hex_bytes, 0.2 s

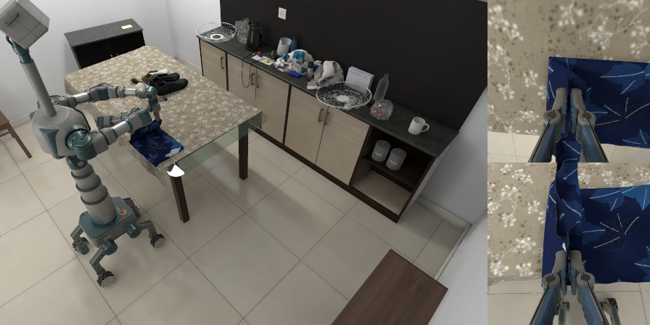R -739 1352 1625, 51 71 49, 70 -1 -71, 2. L -598 1359 1767, -2 100 7, 70 6 -71, 2. Base. Camera 2235, 0 71 70, 100 0 0

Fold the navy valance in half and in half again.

8028217FD806801806FDF8008207FA809800800FFF80C53B800
